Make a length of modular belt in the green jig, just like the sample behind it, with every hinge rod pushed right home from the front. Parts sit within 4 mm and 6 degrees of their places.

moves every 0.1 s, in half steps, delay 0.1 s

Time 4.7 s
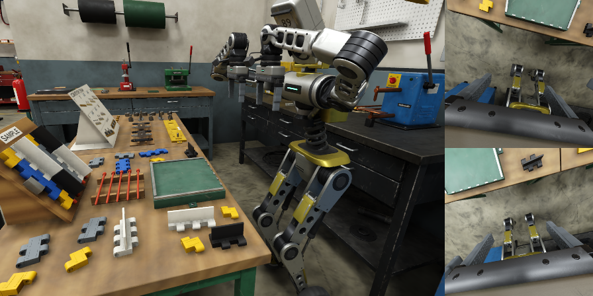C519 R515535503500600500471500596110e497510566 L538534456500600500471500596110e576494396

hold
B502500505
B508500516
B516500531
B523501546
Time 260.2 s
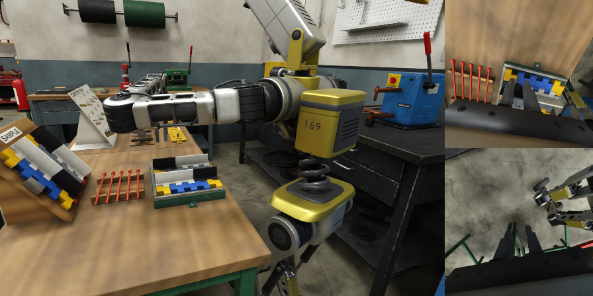C519 R557565522500600500530500404028e623524549 L443570465500600499593500537018e442529394

R498500499 L499500497 B500500561
B500500567
B500500568
B500500565
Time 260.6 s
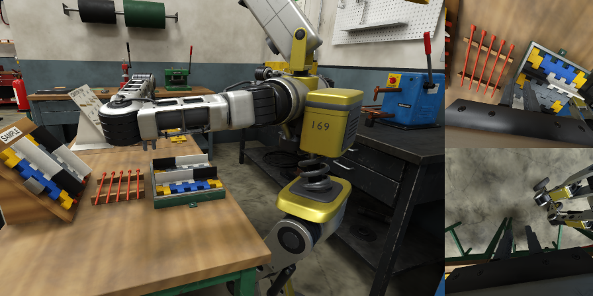C519 R542565519500600500546500411028e605524556 L439570443500600500585500552018e449529376

R500500500 B500500560
B500500550
B500500537
B500500522
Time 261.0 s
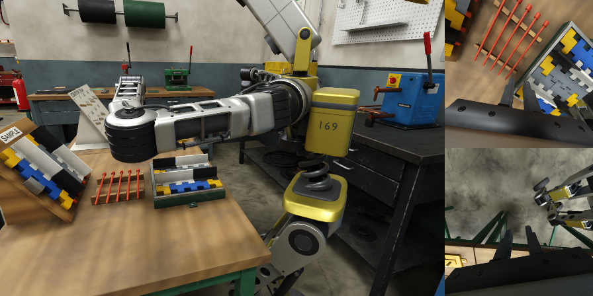C519 R526565513500600500561500421028e578524562 L439570420500600500574500567018e463529353

R502500501 L499500502 B499500507
L500500504 B495500492
L501500503 B489500478
L502498501500500500500 B483501466
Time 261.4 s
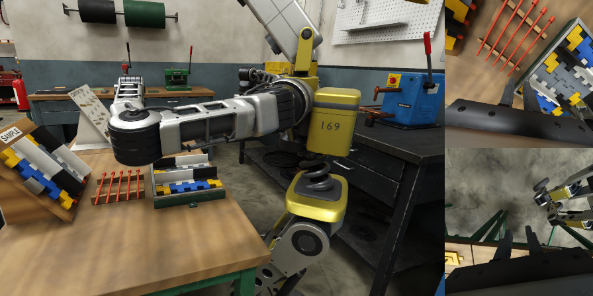C519 R529565513500600500560500420028e582524560 L441570421501600500575500566018e464529354

R504500502 B476501456
B471501446
L502498501 B467502438
L501500503 B463502431
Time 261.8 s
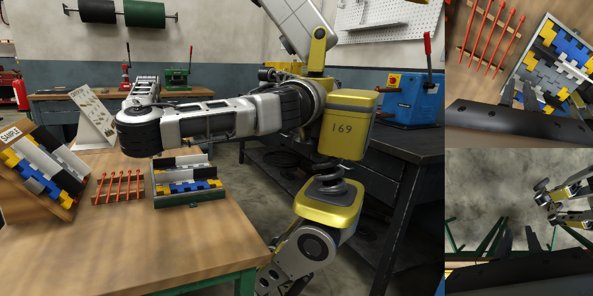C519 R550565512500600500548500412028e604524553 L450570433501600500584500555018e463529362

R501498498 B461502428
B461503426
B462503427
B463503430
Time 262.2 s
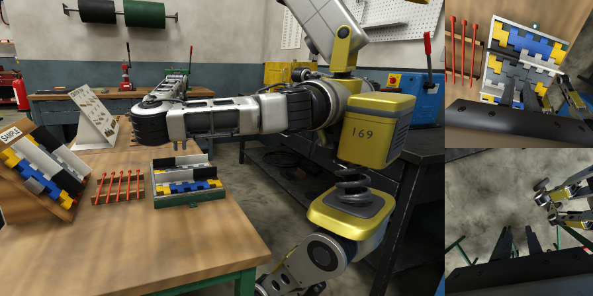C519 R587565502500600500525500403028e654524526 L470570451500600499595500532018e465529381

B466502436
B470502443
B475501452
B480501462
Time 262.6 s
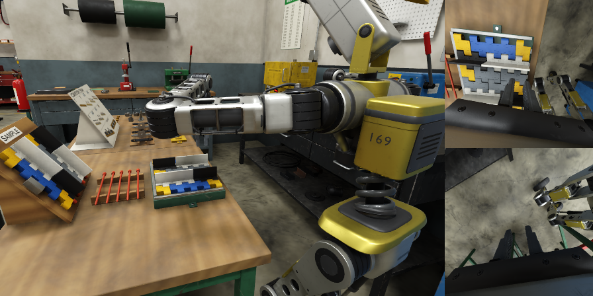C519 R611565490500600500507500400028e681524501 L486570461500600499599500515018e469529393

R497502501 L498500499 B487500474
B494500487
R497500503 L498502499
L498502499
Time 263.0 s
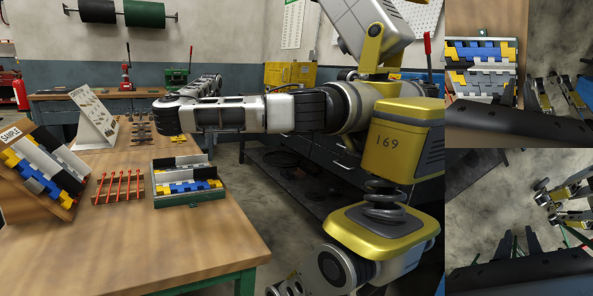C519 R617565486500600500502500400028e687524494 L491570463500600499600500510018e470529395

hold
hold
hold
L498500499
L492502494
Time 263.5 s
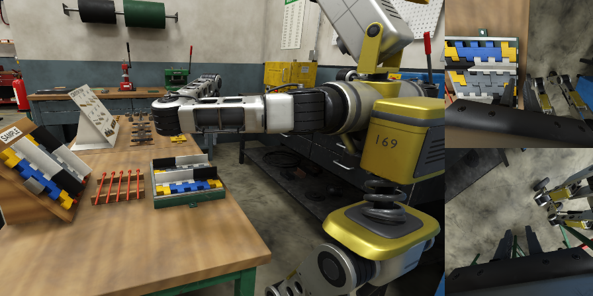C519 R616565486500600500502500400028e686524494 L491570463500600499600500510018e470529395

L481502489500498500500
L468502479500496500500
L456504471500494500500
L442506463500492500500
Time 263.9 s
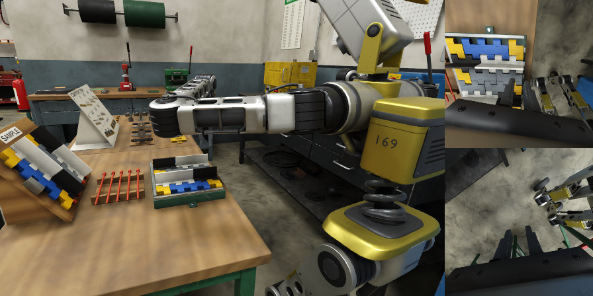C519 R616565486500600500502500400028e687524494 L485571459500600499599500512018e470529391

L430506455500492500500
L427504454502492501500
L427504452502490501500
L427504452500490500500
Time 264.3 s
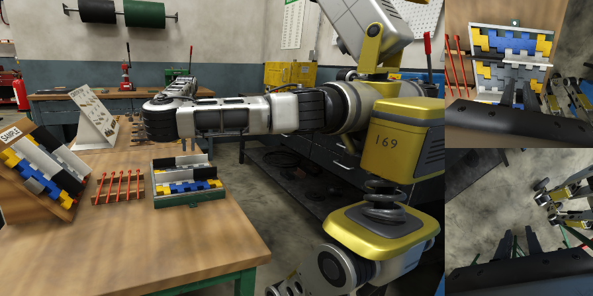C519 R616565486500600500502500400028e687524494 L470572450500600500598500518018e470528380

L427506452500492500500
L427508452499492502500
L427510454499492502500
L425512457500492500500
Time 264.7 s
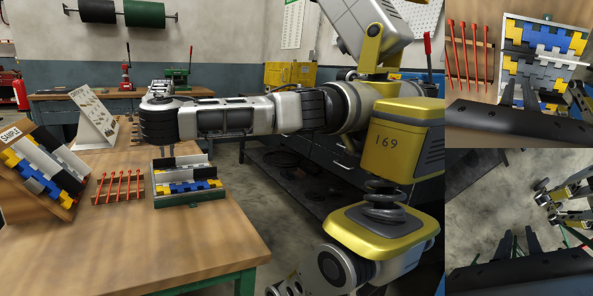C519 R616565486500600500502500400028e687524494 L452574438500600500597500525018e471526368

L423516461500492500500
L427530463500494500500
L436542467499496502500
L460550477
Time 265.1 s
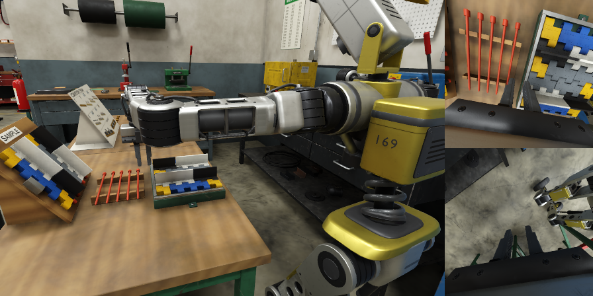C519 R616565486500600500502500400028e687524494 L437579430501600500595499530018e472526367

L483550490
L495540496
L501528498500498500500
L503518499
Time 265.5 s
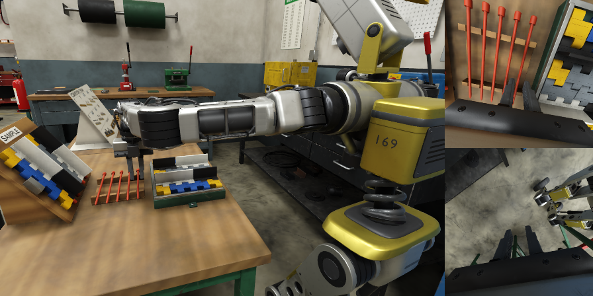C519 R616565486500600500502500400028e687524494 L433589428500600500595500530018e472528367

L503516499
L500512500
L500510500
L500508500
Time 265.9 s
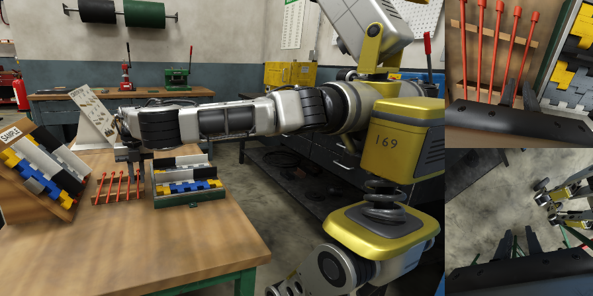C519 R616565486500600500502500400028e687524494 L434592427500600500595500531018e472528367

L499504497
L499502497
hold
hold
hold
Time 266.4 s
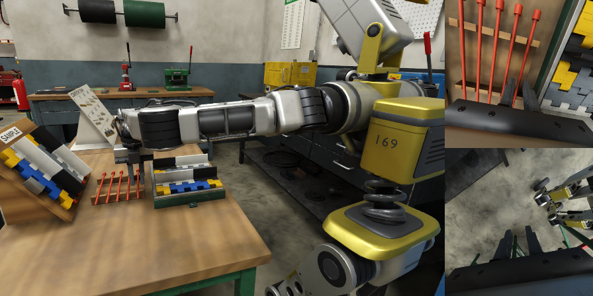C519 R616565486500600500502500400028e687524494 L434593427500600500595500531018e472529367

L500502500
L500504500
L500508500
L502510501
L503510499
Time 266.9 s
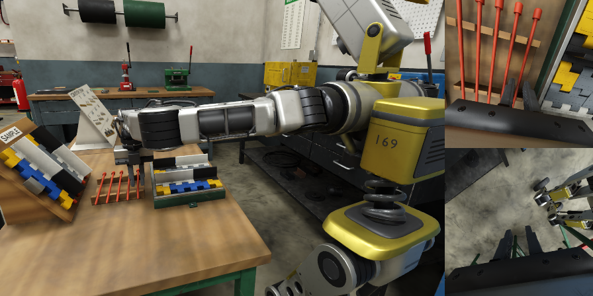C519 R616565486500600500502500400028e687524494 L434594427500600500595500531018e472529367

L501510498
L499508497
L498506499
hold
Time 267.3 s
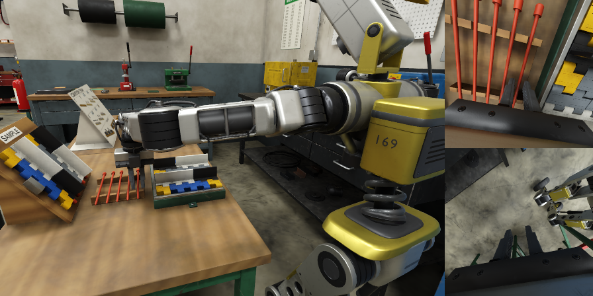C519 R616565486500600500502500400028e687524494 L434596427500600500595500531018e472529367

hold
hold
L500500500500500500482
hold
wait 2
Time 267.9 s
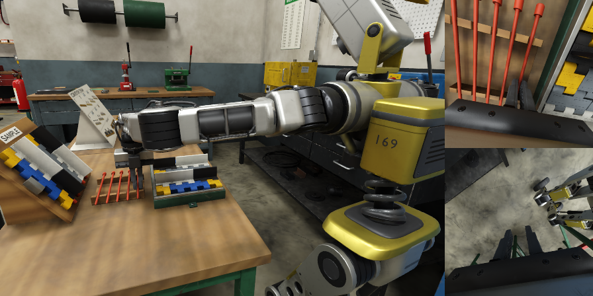C519 R616565486500600500502500400028e687524494 L434596427500600500595500531004e472529367

hold
hold
L500488500
L498474499
L498458499
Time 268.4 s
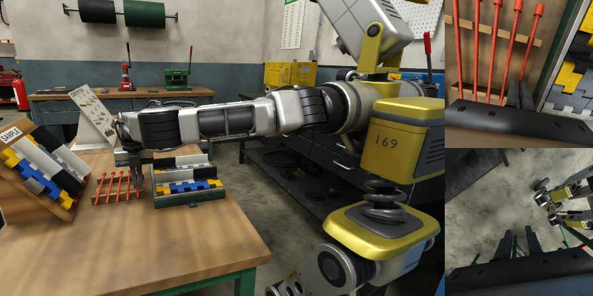C519 R616565486500600500502500400028e687524494 L433593427500600500595500531004e472529366

L501442498500502500500
L511426500500506500500
L523422504500512500500
L541446506500520500500
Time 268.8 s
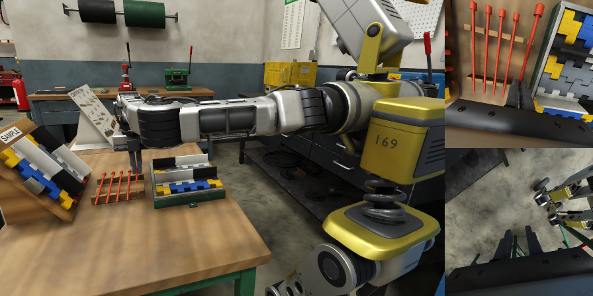C519 R616565486500600500502500400028e686524494 L435580427500600500596500528004e472527365

L558474507500528500500
L566492510500532500500
L567502513499534497500
L566504510499534497500
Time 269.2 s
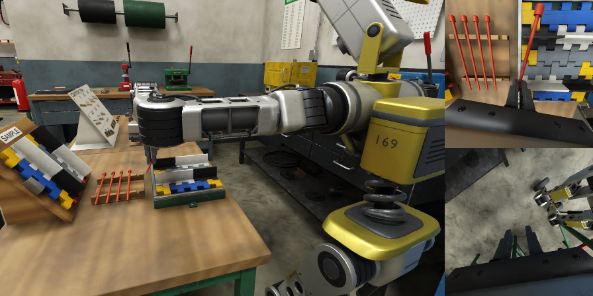C519 R616565486500600500502500400028e686524494 L450575429500600500600500503004e473524361

L565502507500532500500
L564502509500532500500
L563502511501532498500
L565500512501532498500
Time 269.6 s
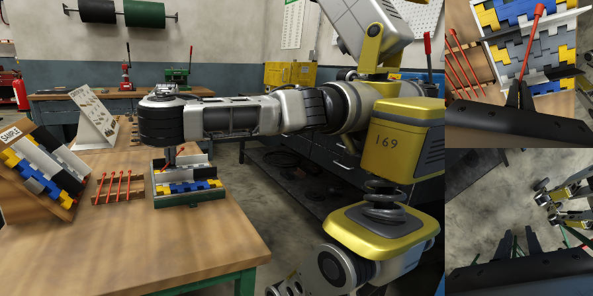C519 R616565486500600500502500400028e686524494 L462576431500600500598500481004e474524359

L564500509500532500500
L564502509498534499500
L562502508498534499500
L562502508501532498500
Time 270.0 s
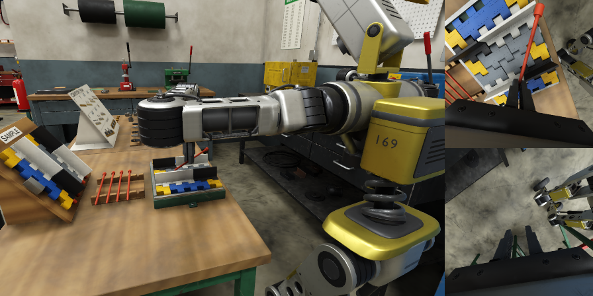C519 R616565486500600500502500400028e686524494 L477576433500600500590500456004e473524361

L564502509501532498500e493500516
L567500508500532500500
L566500510500532500500
L564500509500532500500
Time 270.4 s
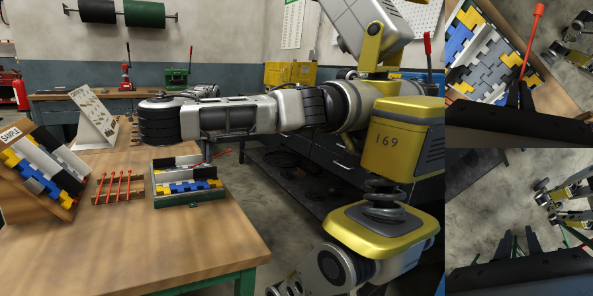C519 R616565486500600500502500400028e687524494 L493576435500600500574500433004e472526366

L562498508500534500500
L562498508500534500500e492506542
L561498510501532498500
L562498513501532498500
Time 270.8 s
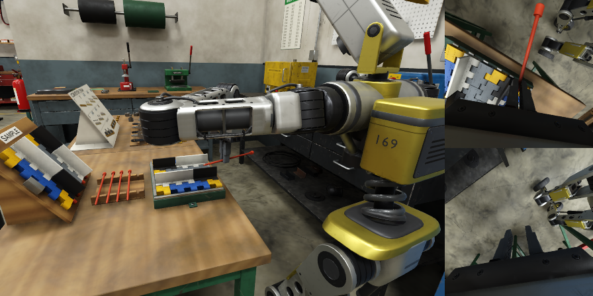C519 R616565486500600500502500400028e687524494 L505576437499600500557501418004e470528373

L562504513498532499500
L559520509498530499500
L550536505500528500500
L530548502500518500500
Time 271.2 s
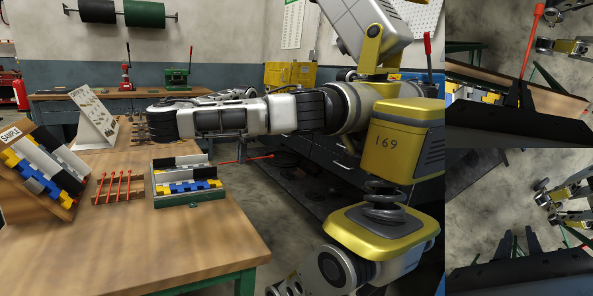C519 R616565486500600500502500400028e686524494 L520580439499600500534500406004e470532388

L511552500
L501542498
L498528499
L497520501
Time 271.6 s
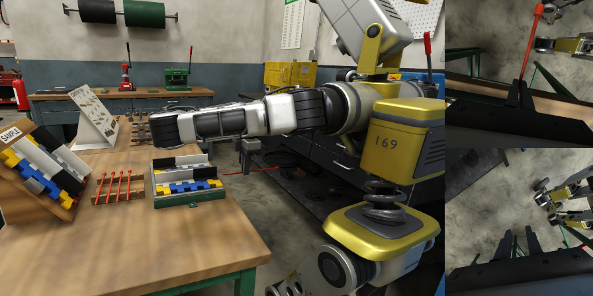C519 R616565486500600500502500400028e686524494 L521588439500600499531500405004e470536388

L499518502
L500514500
L500510500
L500508500
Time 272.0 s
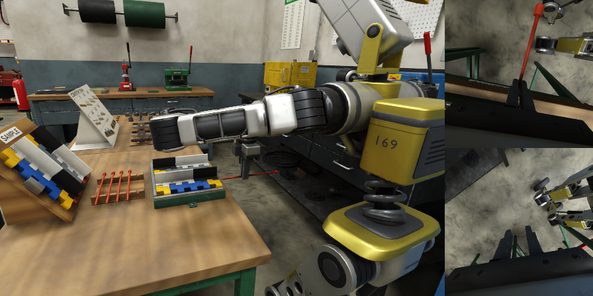C519 R616565486500600500502500400028e686524494 L521592439500600499531500405004e471537388

hold
hold
L500500500
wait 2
L498500499
L494498499500502500500
L491498500
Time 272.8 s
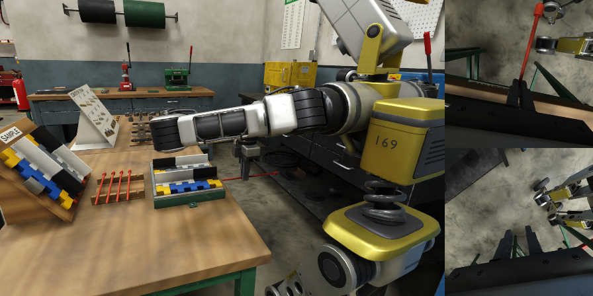C519 R616565486500600500502500400028e686524494 L521593439500600500531500405004e471538387

L491500500
L492500499
L493498497
hold
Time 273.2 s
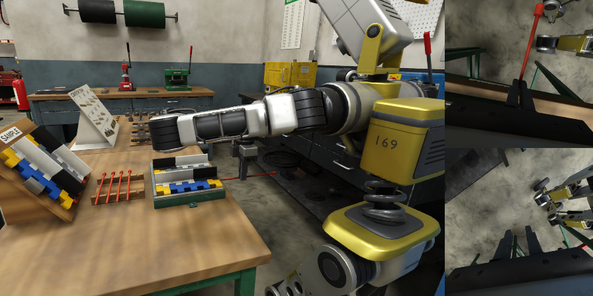C519 R616565486500600500502500400028e686524494 L519593439500600500531500405004e470537385

hold
hold
L498502499
L494502499
L491502496
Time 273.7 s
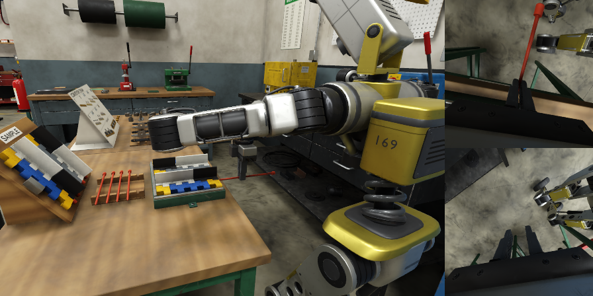C519 R616565486500600500502500400028e686524494 L518593438500600500530500405004e470536385

L491500496
L491500496
L490500498
L489500500
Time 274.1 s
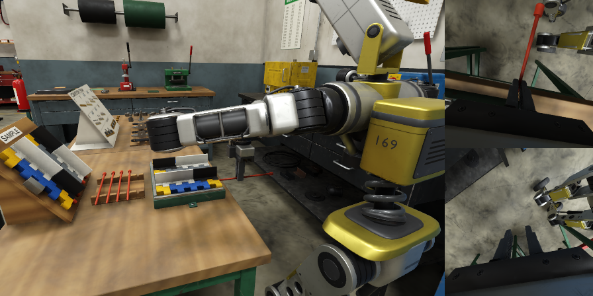C519 R616565486500600500502500400028e686524494 L516593438500600500530500405004e470535382

L489500500
L490500498
L491500496
L491500496
